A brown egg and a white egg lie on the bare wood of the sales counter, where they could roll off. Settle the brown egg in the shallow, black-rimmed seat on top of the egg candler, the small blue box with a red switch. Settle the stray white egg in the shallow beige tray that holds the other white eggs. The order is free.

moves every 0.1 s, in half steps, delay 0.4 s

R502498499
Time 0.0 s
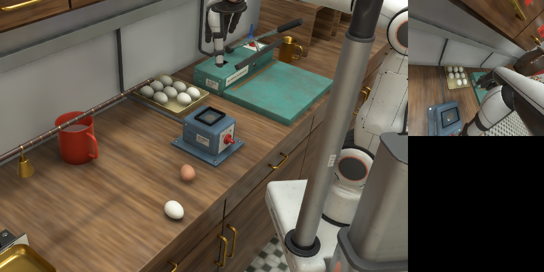C536 R514638552500600500486500599136t521485675i530648677m506649678r482650673l460647646e613581469

hold
Ri501500500m501500500r500485502l500497502
Ri503500500m502500500r501441491l502469509
Rm503500500r502416458l509424494
Ri503501500r503429424l511413454
Rr501467433l506445432
Rr501494465l502484452
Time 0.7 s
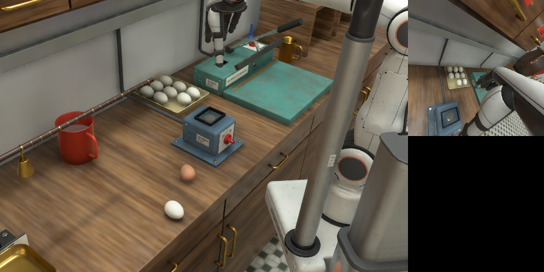C536 R514638552500600500486500599136t521485675i530648677m506649678r482640674l460645647e613581469

Rr501500492l499503479
Ri500499500r501500498l501501494
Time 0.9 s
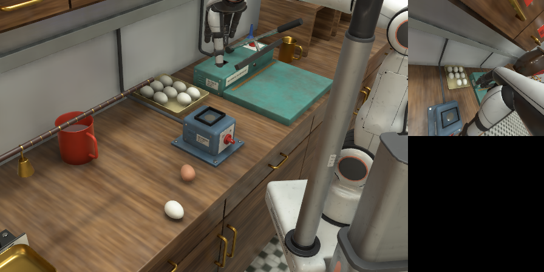C536 R514638552500600500486500599136t521485675i533649677m508649678r484563630l468570639e613581469

R503502497500496500500t500506502i500494501m500494500l501501495
R501508491500492500500t500511502i500489501m500488500
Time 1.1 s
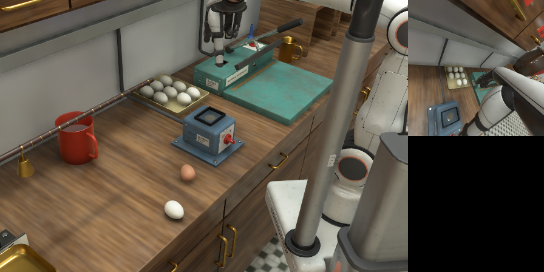C536 R514638552500600500486500599136t521484675i534648677m509649678r485557596l469554592e613581469

R498512488501488502500t500511501i500493499m500488500
R497516484501484502500t500511500i500496498m500488500
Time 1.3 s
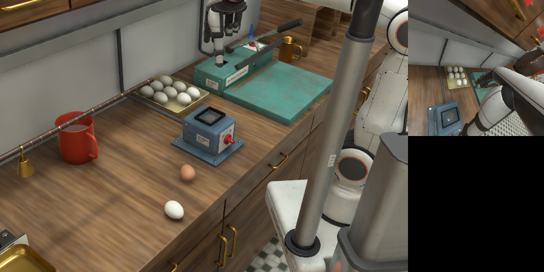C536 R514638552500600500486500599136t521484675i534648677m509649678r486557595l469555588e613581469

R498520482500480500500t500509499i500494498m500488500
R498520480500478500500t500511500i500489500m500488500
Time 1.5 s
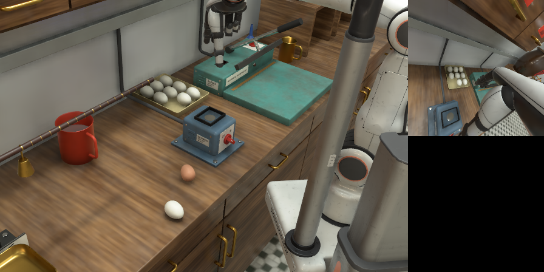C536 R514639552501600500483500599130t522490677i534639680m509643678r486557594l470555585e614581469

R494520477498476501500t500512500i500488500m500488500
R496524474499474503500t500512500i500488500m500490500
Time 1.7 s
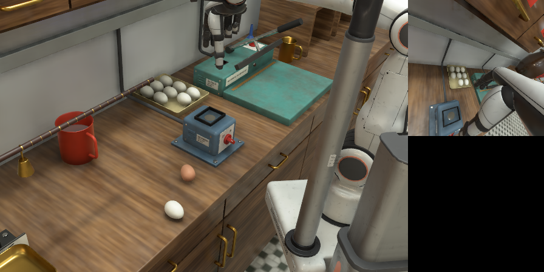C536 R514640550500600500479500598119t522496677i534635679m509637678r486557594l470555585e616581468

R496526474501474502500t500504500i500498500m500498500r500501499l500500499
R494530475501472502500t500515499i500493500m500493499r500501496l500501497
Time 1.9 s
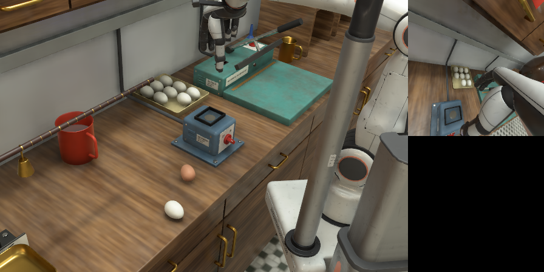C536 R513642548501600500471500596107t522502677i533631678m509629678r486557594l470555585e617582467

R492532475498472501500t500502500i500498500m500498500r500501500l501500500
R492528475498472501500t500507500i500494500m500495500r500500499l501500500
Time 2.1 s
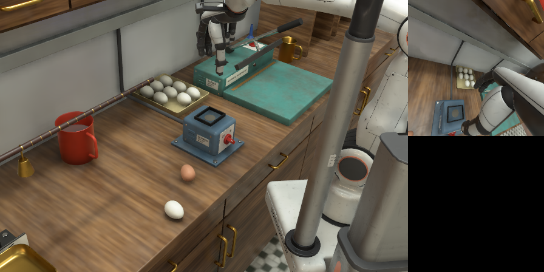C536 R512646545501600500459500591088t522511677i533621678m509620678r486557594l470555585e619582466

R493526473499472503500t500495500i500501500m500501500r500500502l501499502
R496528474499472503500i500501500l500500501
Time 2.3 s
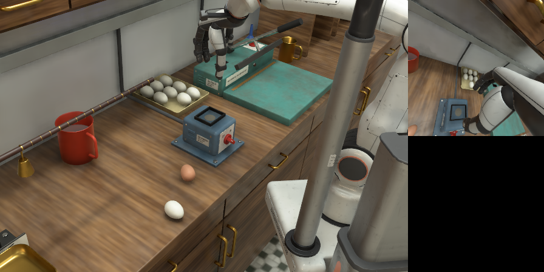C536 R511649542501600501449500586083t522515677i534620678m509619678r486557593l469556584e621582465

R496528474499472503500
R493528473499472503500
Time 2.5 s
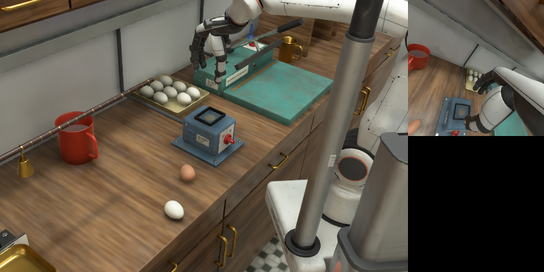C536 R510652540501600500443500582076t522519676i533617678m509616678r486557593l470556584e622583464

R495526472499474503500
R496524474498476501500
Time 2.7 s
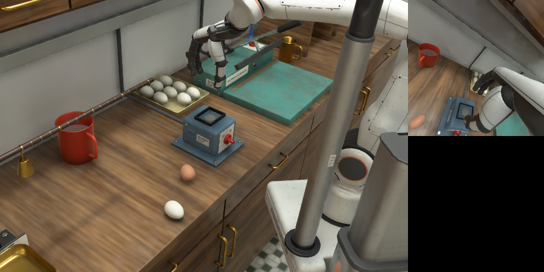C536 R509656536501600501432500573078t522517676i534617678m509616678r486557594l470555585e623583463

R495522478498478501500
R496520480498480501500
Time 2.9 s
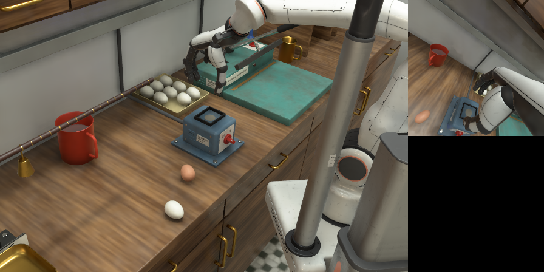C536 R508658534501600501426500567080t521516676i533617678m509617677r486557594l470556585e624583463

R497518484499484503500
R498514486499486503500
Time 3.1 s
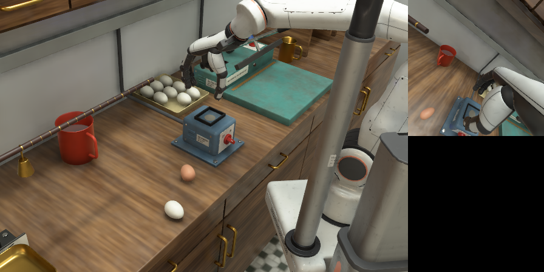C536 R507661531501600501420500560080t521516676i533617678m509617677r486557594l470556585e624583462

R499508490
R501502496498496501500
